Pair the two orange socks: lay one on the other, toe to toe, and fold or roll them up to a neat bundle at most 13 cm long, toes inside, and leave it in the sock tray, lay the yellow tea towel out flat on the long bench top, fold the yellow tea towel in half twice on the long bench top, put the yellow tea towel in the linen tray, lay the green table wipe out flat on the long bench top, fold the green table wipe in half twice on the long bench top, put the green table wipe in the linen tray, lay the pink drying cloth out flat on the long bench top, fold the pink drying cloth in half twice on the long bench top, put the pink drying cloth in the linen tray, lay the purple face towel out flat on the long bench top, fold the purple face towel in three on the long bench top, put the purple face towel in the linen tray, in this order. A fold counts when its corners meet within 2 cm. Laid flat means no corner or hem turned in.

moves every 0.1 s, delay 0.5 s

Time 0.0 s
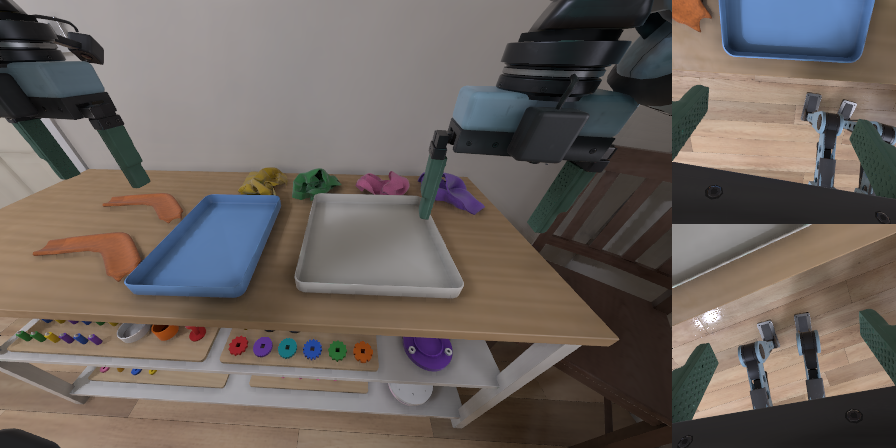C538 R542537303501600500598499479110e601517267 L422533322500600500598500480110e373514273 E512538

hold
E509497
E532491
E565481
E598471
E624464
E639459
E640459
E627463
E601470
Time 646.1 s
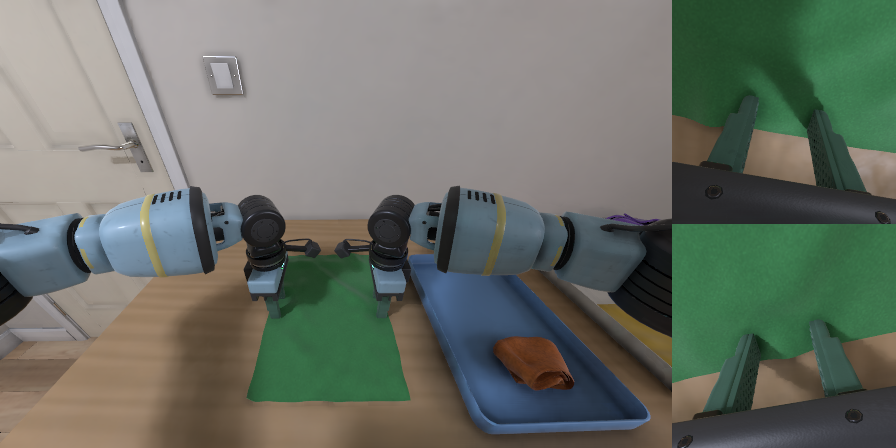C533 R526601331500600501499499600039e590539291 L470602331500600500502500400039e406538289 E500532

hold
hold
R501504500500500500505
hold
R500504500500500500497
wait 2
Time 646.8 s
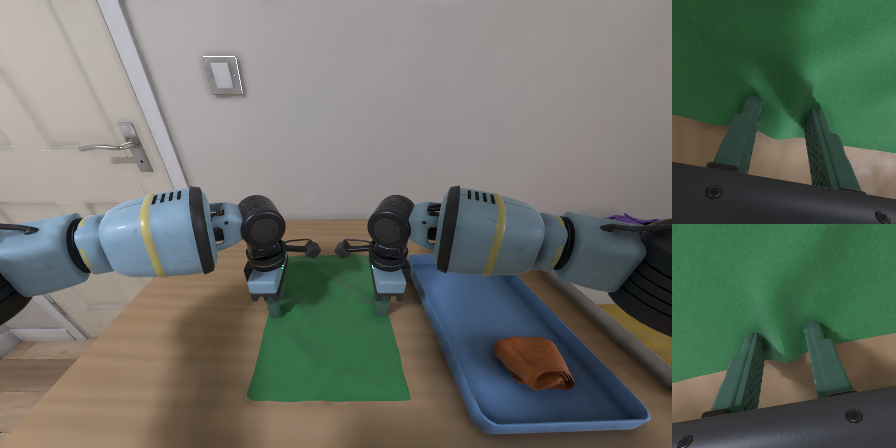C533 R526601331500600501500499600032e590539291 L470602331500600500502500400035e406538289 E500532

hold
hold
hold
hold
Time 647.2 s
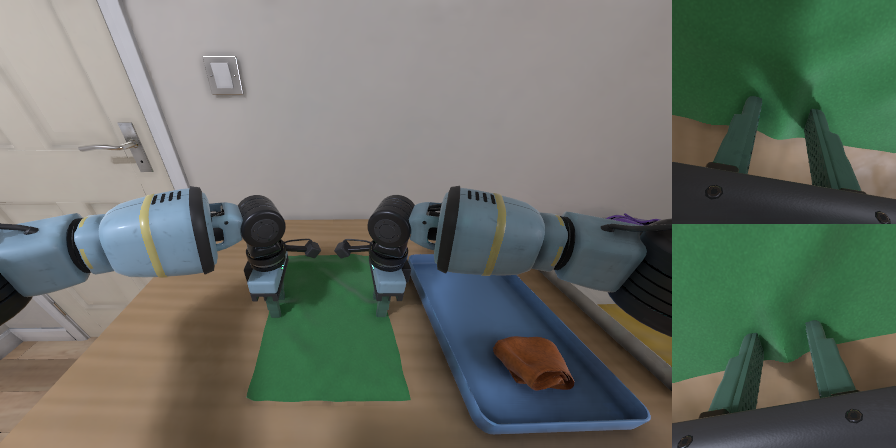C533 R526601331500600501500499600034e590539291 L470602331500600500502500400035e406538289 E500532

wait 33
R500504500500500500494 L499503500500500500494
hold
hold
hold
hold
hold
R501504501500500500494 L500503501500500500494
hold
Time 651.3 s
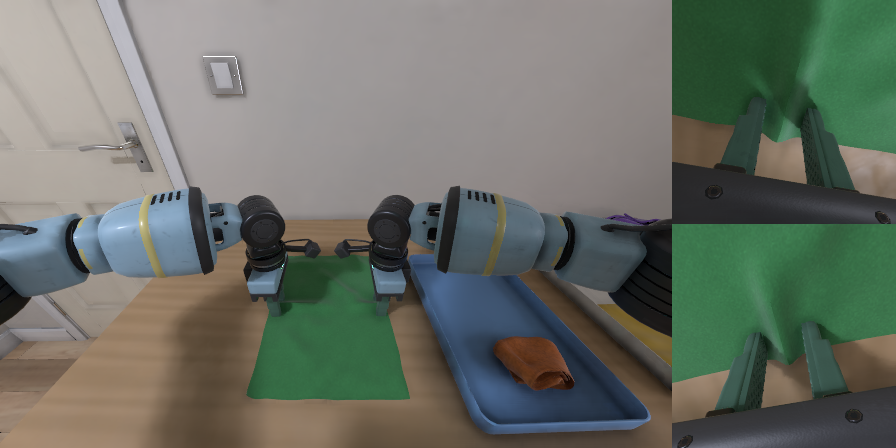C533 R526601331500600501500499600028e590539291 L470602331500600501502501400029e406538289 E500532

hold
hold
R500504500500500500494 L499503500499500500494
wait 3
R501504500500500500495 L500503500500500500494
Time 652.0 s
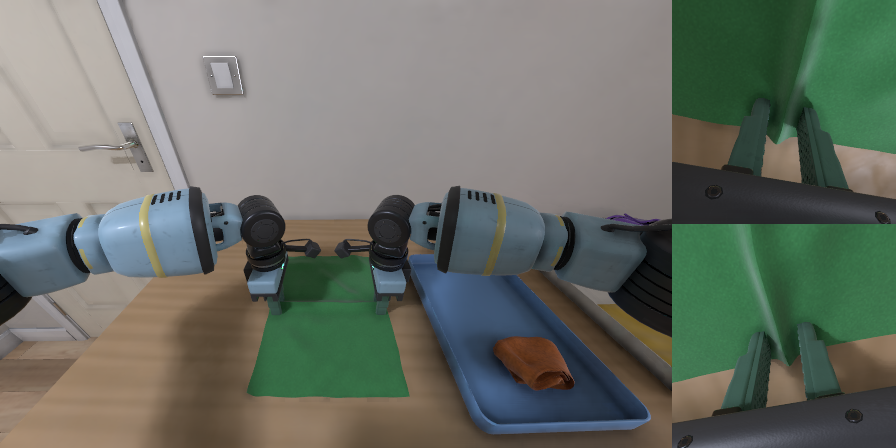C533 R526601331500600501500499600023e590539291 L470602331500600501502501400023e406538289 E500532

hold
R501504501500500500497
hold
R500504501499500500497 L499503500500500500497
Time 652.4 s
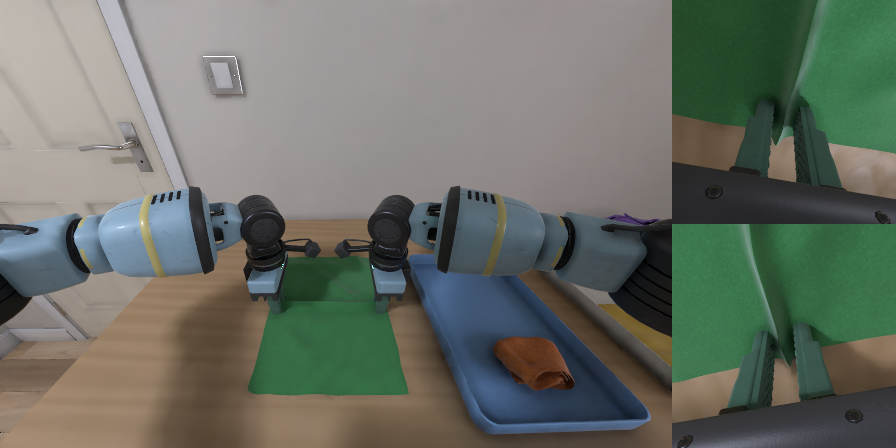C533 R526601331500600501500499600012e590539291 L470602331500600500502500400011e406538289 E500532

L500503500500500500497
R500504500500500500505 L500503501499500500497
hold
L499503500500500500506
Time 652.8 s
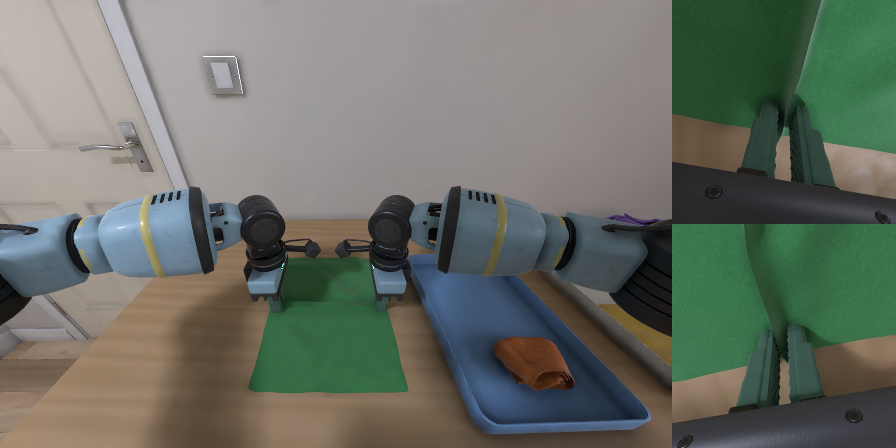C533 R526601331499600501500499600008e590539291 L470602331500600500502500400011e406538289 E500532

Le500497500
R501504500500499500495 L499503500500500501495
hold
L500503501
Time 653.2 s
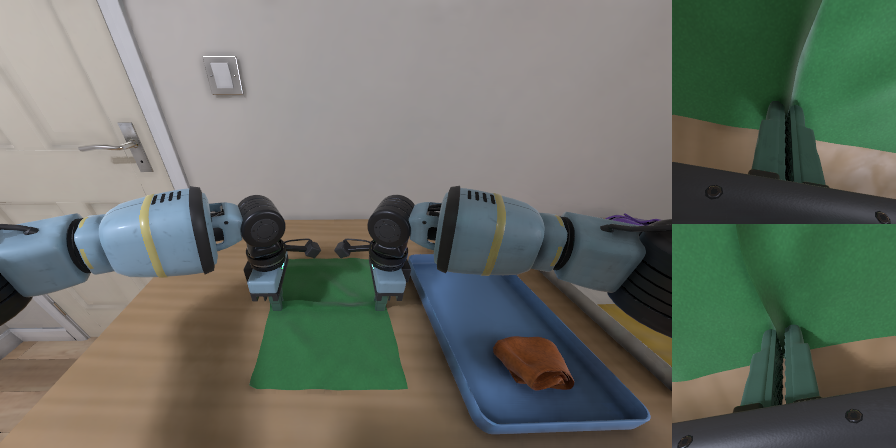C533 R526601331499600501500499600005e590539291 L470602331500600500502500400002e406538289 E500532

hold
hold
hold
hold
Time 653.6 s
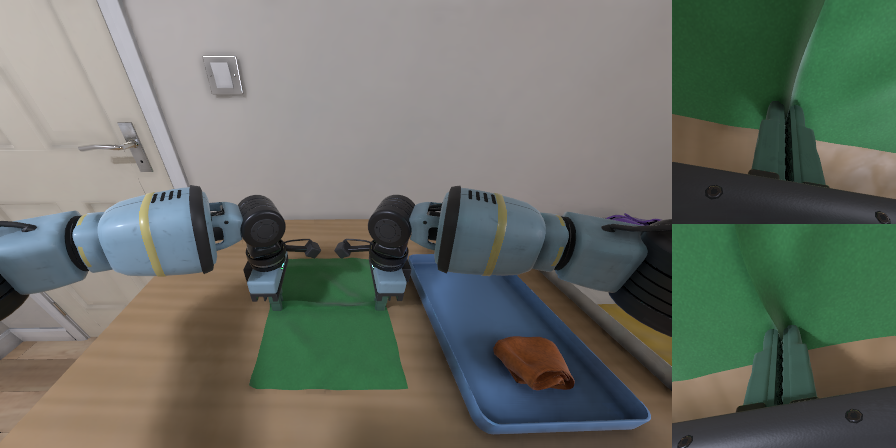C533 R526601331499600501499499600002e590539291 L470601331499600501502501400002e406537289 E500532

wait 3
R501497501 L499496501
R501489501 L499488501
R500478501 L499478500
R500473500e500484498 L499472499501500500500
R499471500501500499500 L499470500
R499471500502500499500 L499470500502500500500
R499471500503500500500 L500472500502500500500
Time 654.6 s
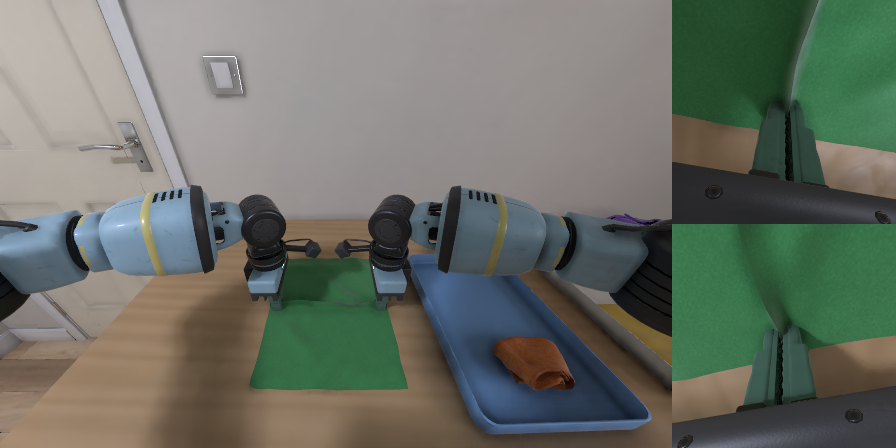C533 R526599331499600501499499600002e590538290 L469599331499600500502500400002e406536288 E500532

R500471500 L500472500502500500500
R500472500502500500500 L501471500503500500500e500483496
R500472501503500500500 L501472501503500500500
R500472502504500500500e500484496 L501472503504500500500
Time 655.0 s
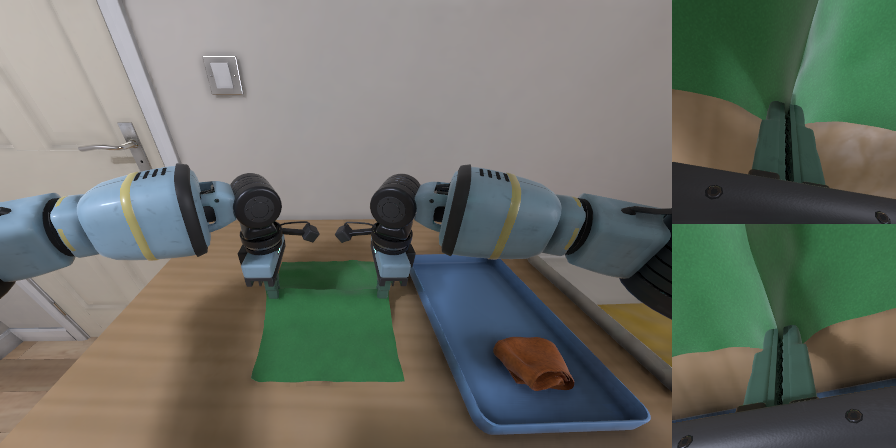C533 R526589331500600502499498600002e590532290 L469589331499600502502502400002e405531287 E500532

R500471504505500500500 L501471505505500500500
R500473507506500500500 L500471508506500500500
R500474511507500500500 L500473512506500500500
R500478517508500500500 L500477517507500500500
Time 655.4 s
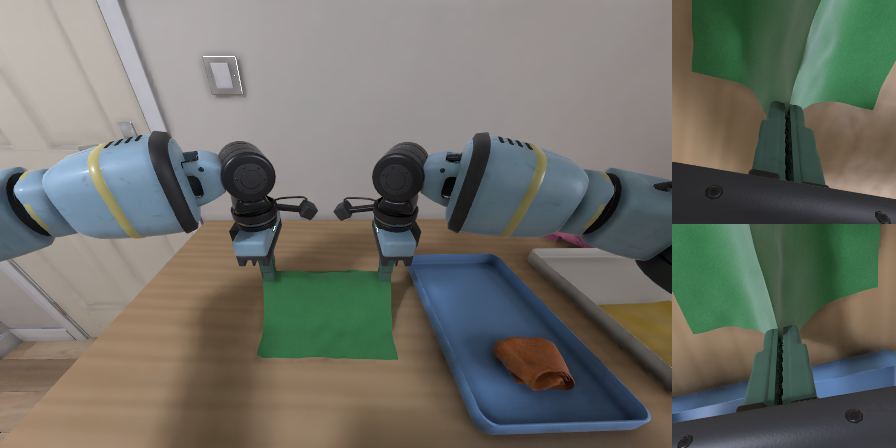C533 R526576331500600506499494600002e590526288 L469576331499600506502506400002e405524286 E500532

R500482521508500500500e495489498 L500481521509500500500
R501488526508500500500 L500489525509500500500
R500493529509500500500 L499495528509500500500
R500498531508500500500 L499499530508500500500e508499503
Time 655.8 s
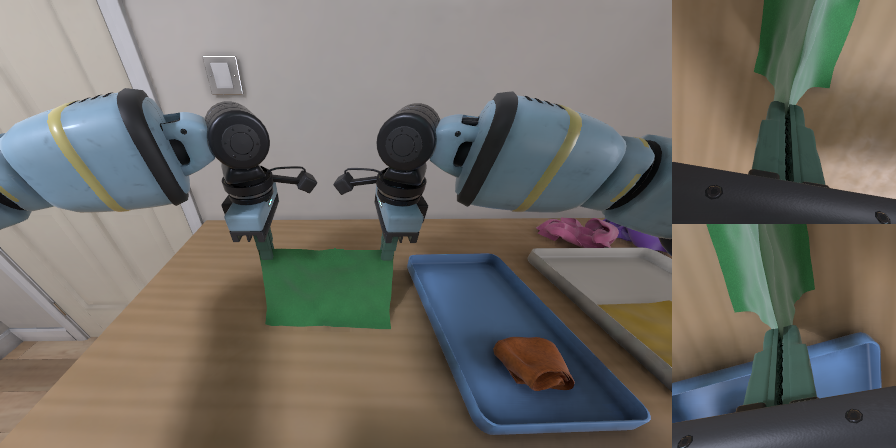C533 R526564333500599514499486599002e590520287 L469564334500599513502513401002e406519285 E500532

R500498531507500500500 L499499530507500500500
R500498530507500500500 L500499530506500500500
R499499528506500500500 L499500528506500500500
R499500522504500500500 L500500522505500500500
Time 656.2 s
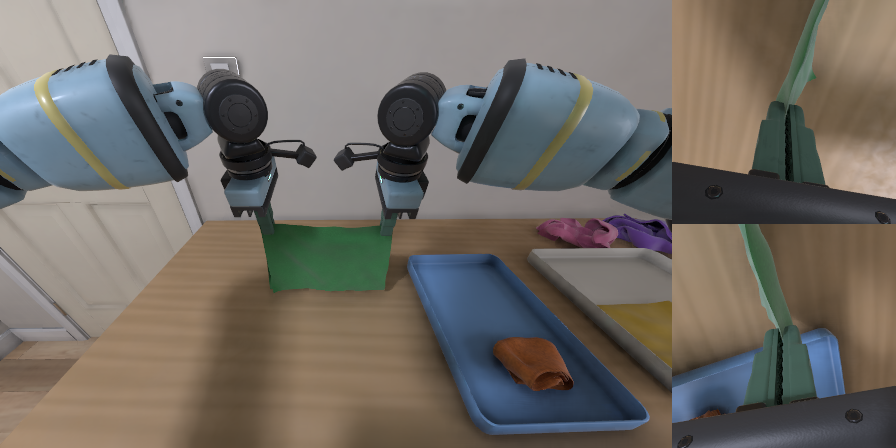C533 R526557345500596527499473596002e587518287 L469557345500596526502526404002e409518285 E500532

R499500515503500500500 L500500515
R499500507 L500500507
L500500502501500500500
R500500500
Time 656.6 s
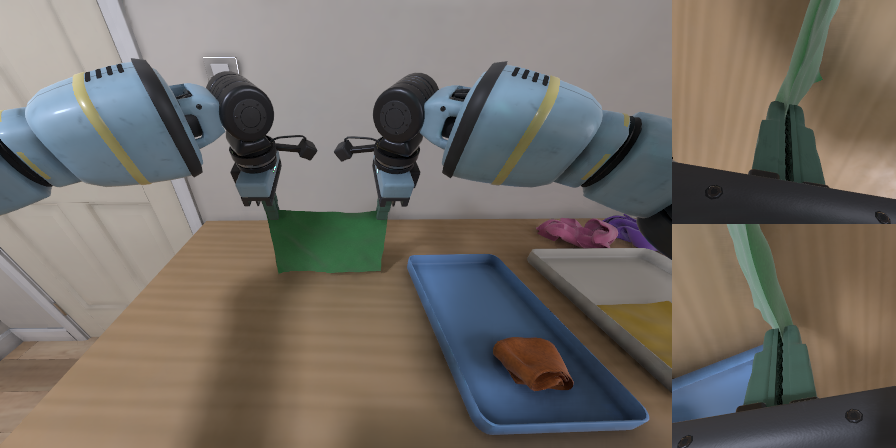C533 R526557356500594535499465594002e582519289 L469557357500594534502534406002e414518287 E500532

hold
hold
hold
hold
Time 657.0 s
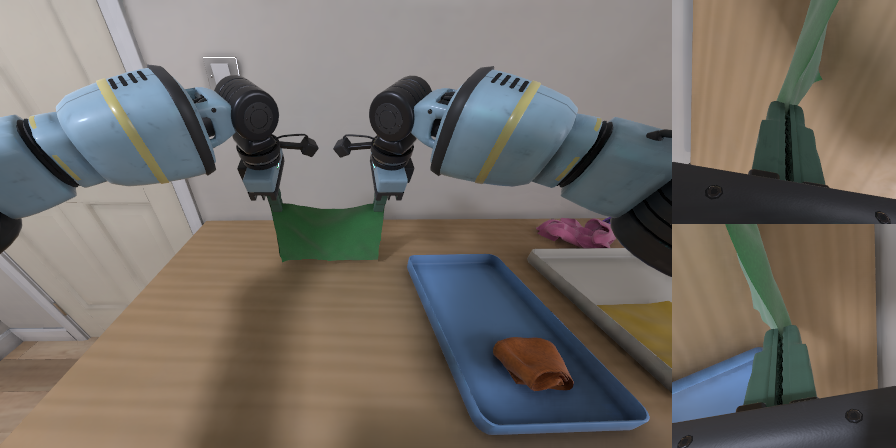C533 R525557362500593538499462593002e579520290 L469557362500593537502537407002e415519288 E500532

hold
hold
hold
hold
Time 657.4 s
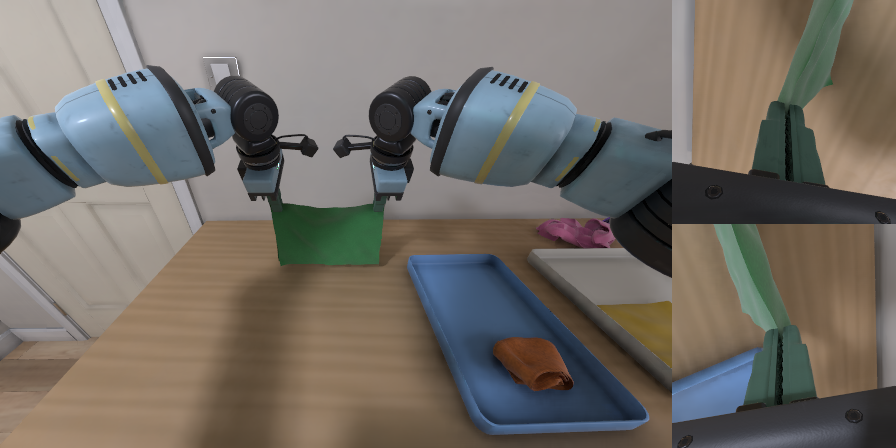C533 R525557362500593538499462593002e580520290 L469557362500593538502538407002e415519288 E500532

hold
hold
hold
hold
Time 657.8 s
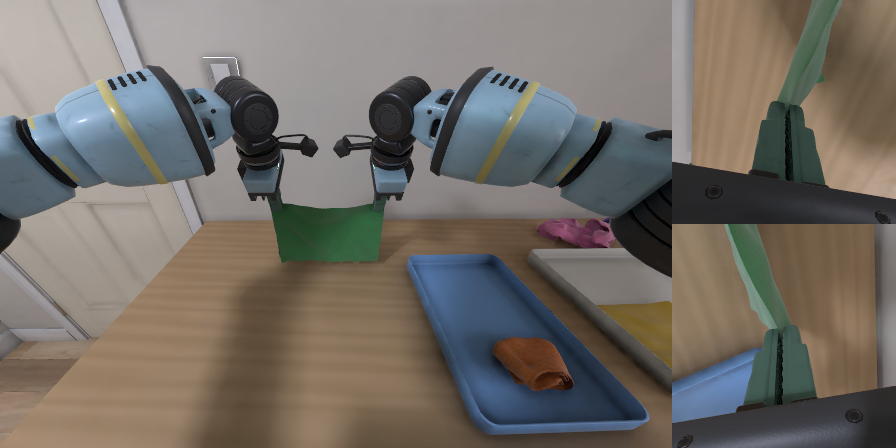C533 R525557362500593538499462593002e580520290 L469557362500593537502538407002e415519288 E500532

hold
hold
hold
hold
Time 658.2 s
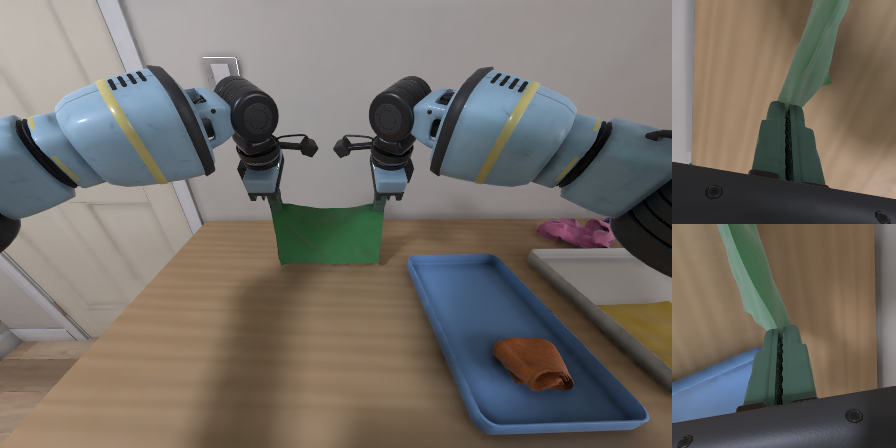C533 R525557362500593538499462593002e580520290 L469557362500593537502538407002e415519288 E500532

hold
hold
R500505501 L500505502
R500511501 L500510502
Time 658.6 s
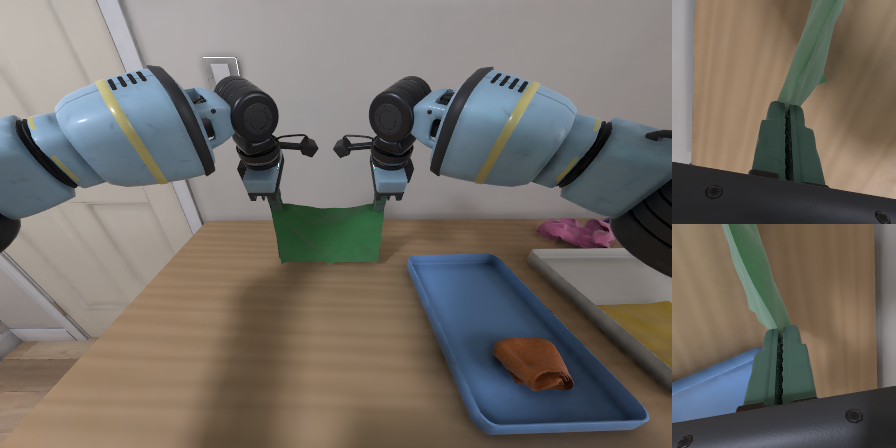C533 R525557362500593538499462593002e580520290 L469557362500593537502538407002e415519288 E500532

R501513495e507502499 L500513496
R501511487 L500512487e489499496
R500508481 L500509481
R500507479 L500505478
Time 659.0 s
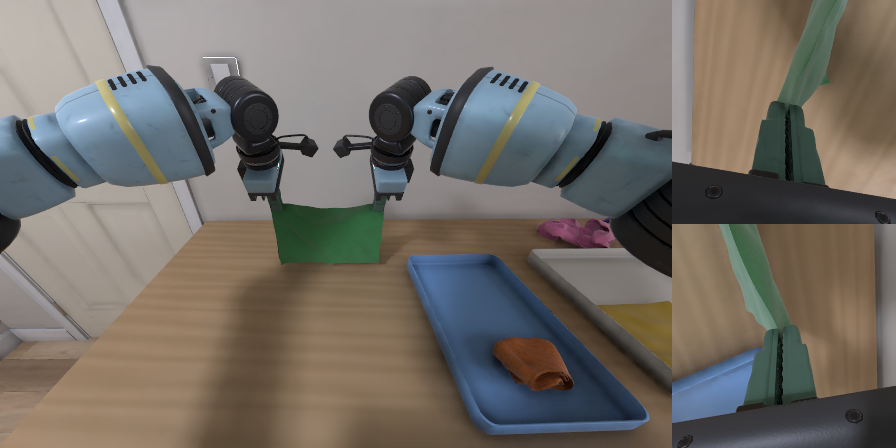C533 R525557362500593538499462593002e580520290 L469558362500593538502538407002e415519288 E500532

R500506479 L499505478
R501505479 L499504479
R501504478 L500504479
R501506478 L501506478
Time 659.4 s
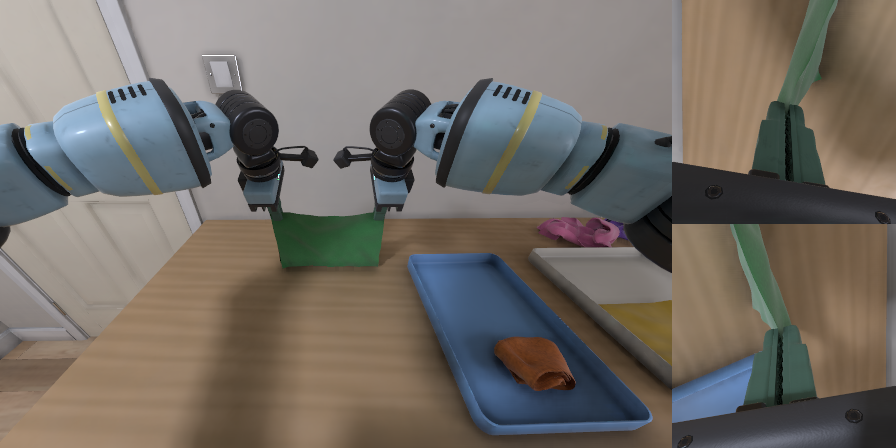C533 R525562357500592538499462592002e584520289 L469562358499593538502538407002e411519287 E500532

R501508480e511499496 L501508479
R500511481 L501510480
R500511482 L500511481
R500512482 L500513481
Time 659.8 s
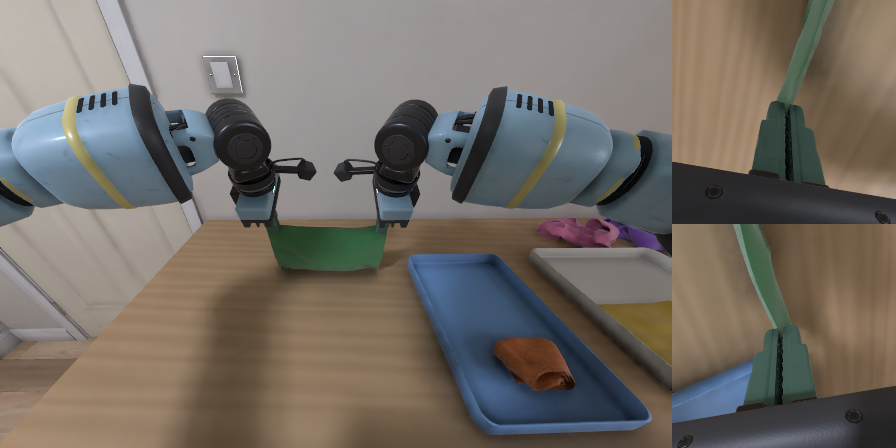C533 R526564346500592538499462592002e590521287 L469564347500593538502538407002e405520284 E500532

R500512482 L501513482
R500514481 L501514482
R500514482e507501497 L501514483
R500515484 L500514484e495503498
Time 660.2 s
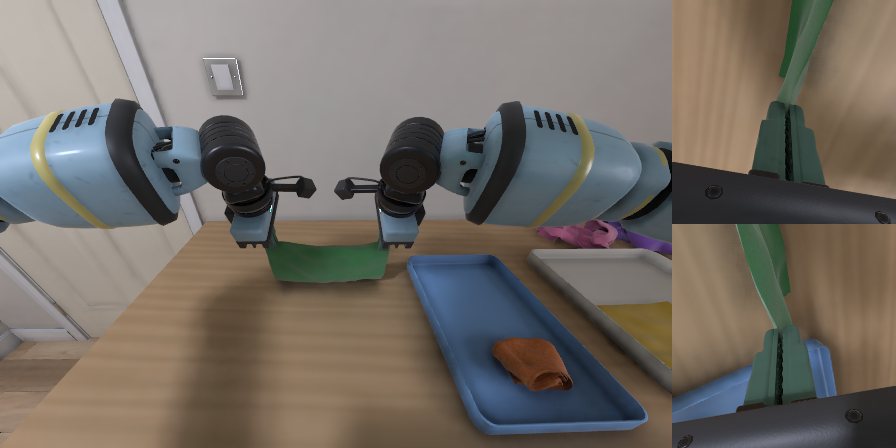C533 R526569339500593538499462593002e594522286 L469569340500593538502538407002e401521283 E500532

R500516485 L499515485
R500516485 L500516485
R501519485 L500518485
R500518486 L500517486
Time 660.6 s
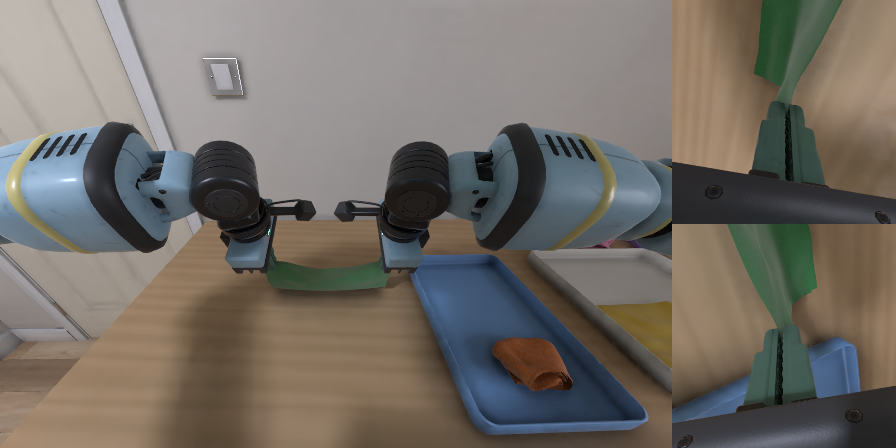C533 R526575330500593538499462593002e598523285 L469575331500593538502538407002e398523282 E500532

R500517486 L500517487
R500516486 L500517486
R500516486 L500517485
R500517486 L501517485e499503500
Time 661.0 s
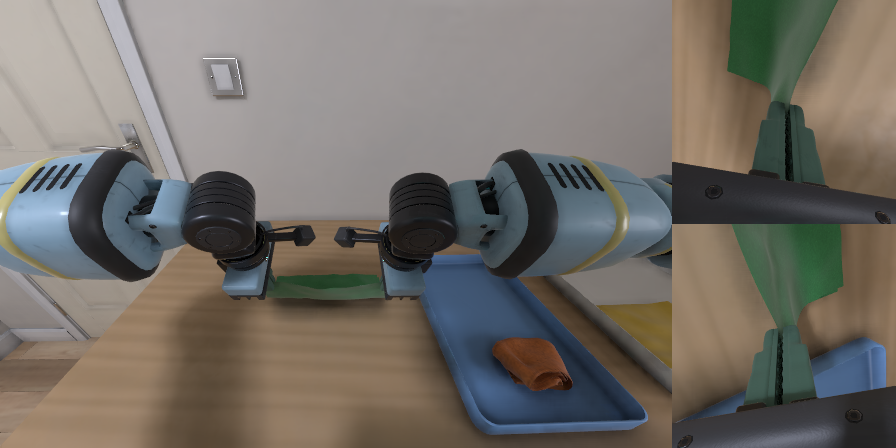C533 R526582325500593538499462593002e599526285 L469582325500593538502538407002e396526281 E500532

R500516486 L501516485
R500515485 L500514484
R500514484 L499514484
R500515484e499504501 L499514484
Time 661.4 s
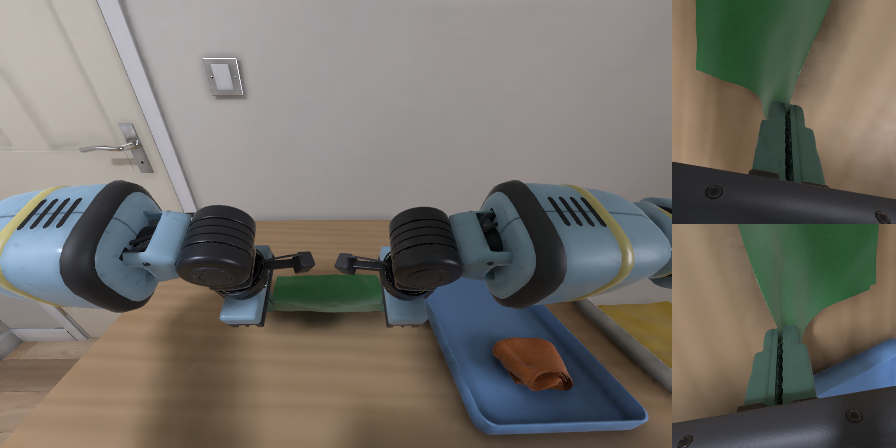C533 R526590318500593538499462593002e600529285 L469590318500593538502538407002e395529281 E500532

R500511488 L500511487
R500506492 L500507491
R500503496 L500503496
hold
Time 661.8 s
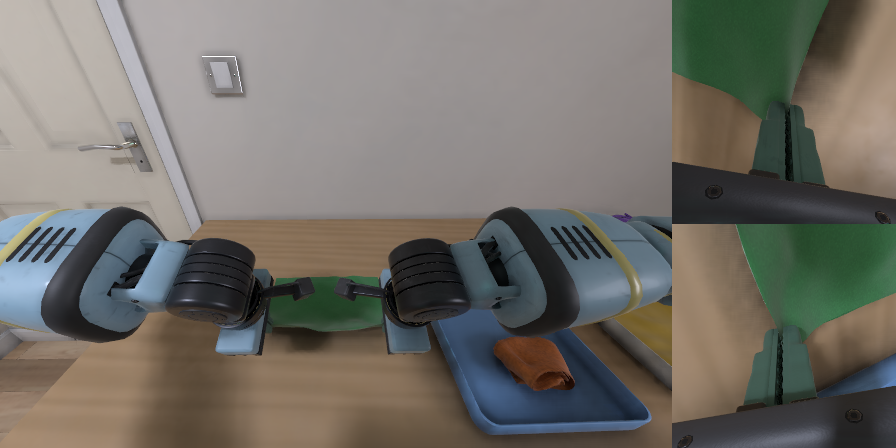C533 R526596311500593538499462593002e601532285 L469596311500593538502538407002e394530281 E500532

hold
R500500498500500500515 L500501498500500500514
R500500496500500500524 L500500496500500500524
R501499495 L499499496
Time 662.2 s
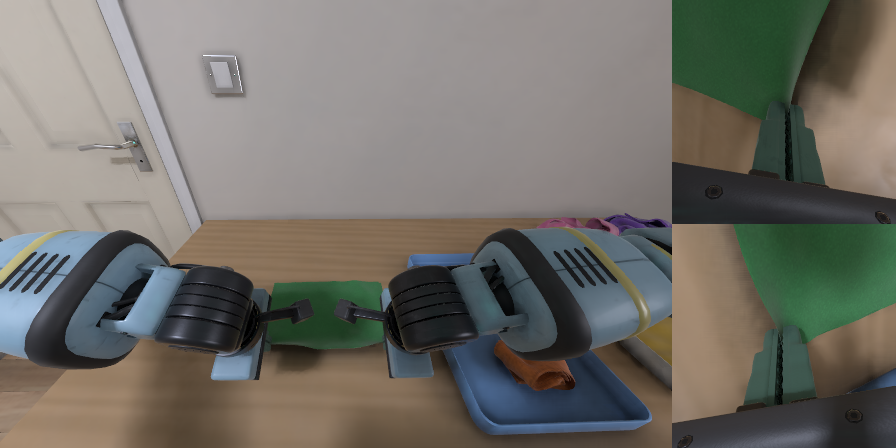C533 R526598308500593538499462593002e601532285 L469598308500593538502538407002e394532281 E500532

R503498495 L497497496
R508497497 L491497496
R514497499 L486497498
R517495499 L484495499
R517492499500500500505 L483493500500500500505
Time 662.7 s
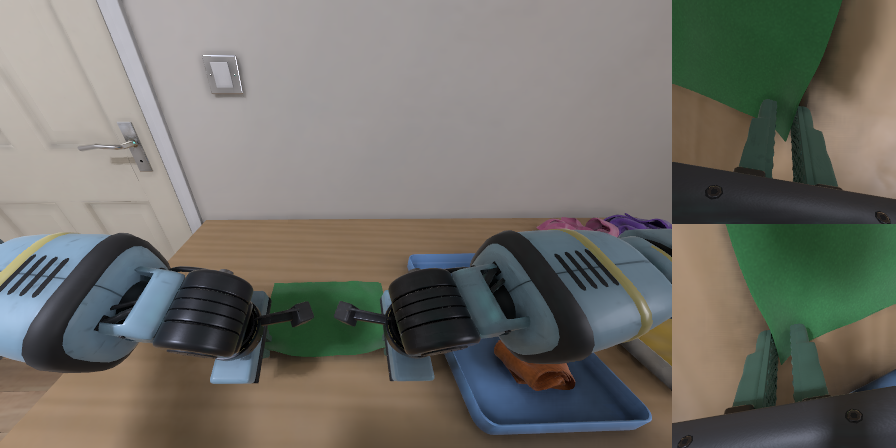C533 R526598307500593538499462593026e601532285 L469598307500593538502538407026e394532281 E500532

R512487500498502501500 L485489505497503500500
R507482500495505502509 L487485510494506499514
R505478501492508503500e505487494 L486480514492509498500e487491485
R505476500490509504507 L485479516490511498506
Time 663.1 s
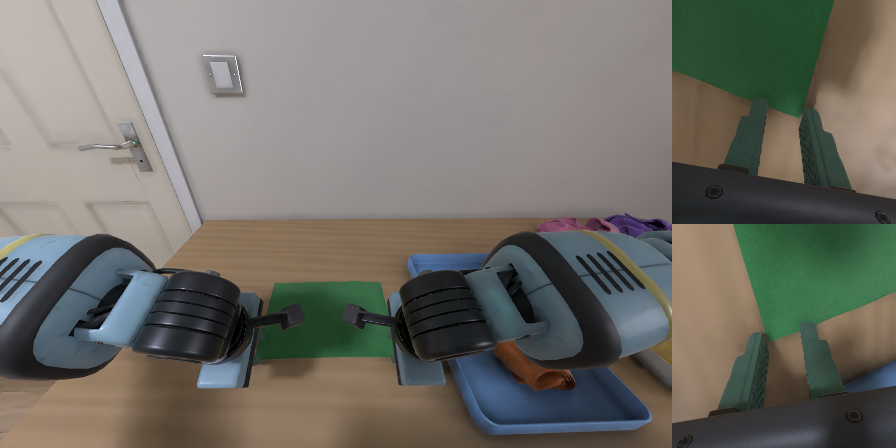C533 R530597306500593538499462593026e606532282 L465597306500593538502538407026e388532277 E500532

R504479499490511504500 L489482518490512499500
R504487499491512504503 L494489519491513499504
R503491500493513504500 L497492519492514500500
R503493499495514504504 L497493519493515500504
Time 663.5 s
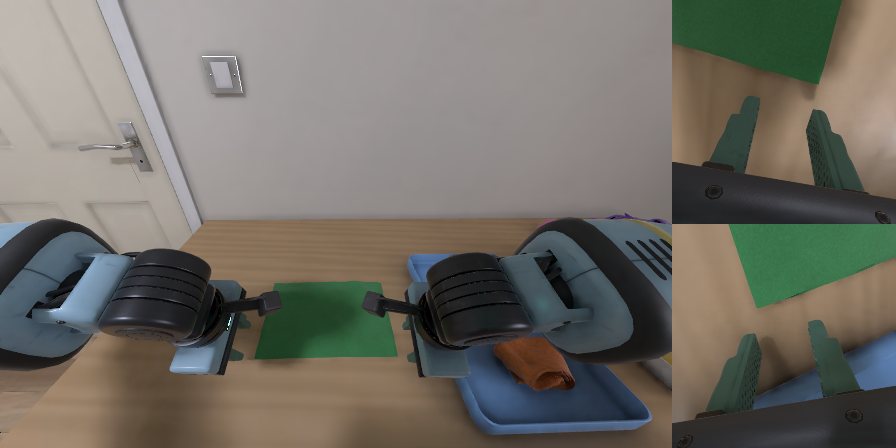C533 R535591306499594533504467594040e611528279 L459591308503595532496532405041e382529271 E500532

R502495499495515504500 L498493519494515500500
R502496499495515504506 L498495518494515501505
R501497499495514503500e501497498 L499496518494515501500e514498512
R501498498495514503500 L499498516494515501500
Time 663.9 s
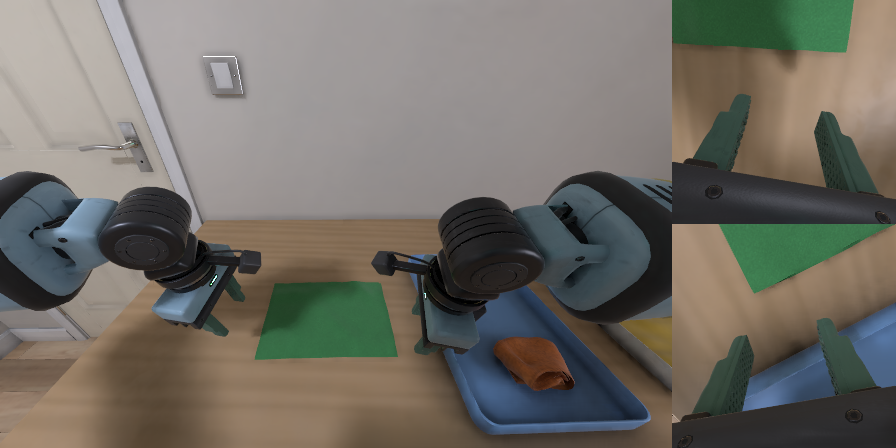C533 R537583305498598520522481596050e612527277 L454585316509598517479519404051e382529271 E500532

R500499498496511503500 L499499513496511500500
R500499499498507502500 L500500509498507500500
R500500500499503501500 L500500504499504500500
R500500500 L500500501
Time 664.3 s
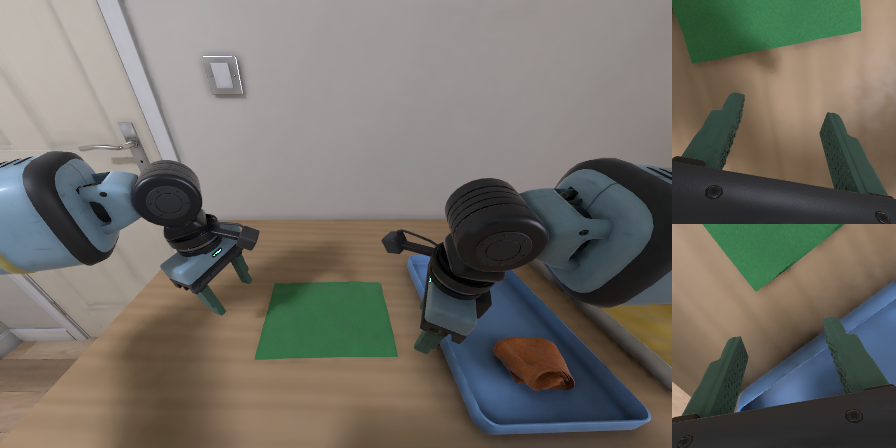C533 R537581305495599513544490589060e613526276 L453582324511599505457509410060e387529276 E500532

hold
R500500500500500500500
R498500500500501500500 L502500501500500501500
R488500498500505500500 L514500509500504501500
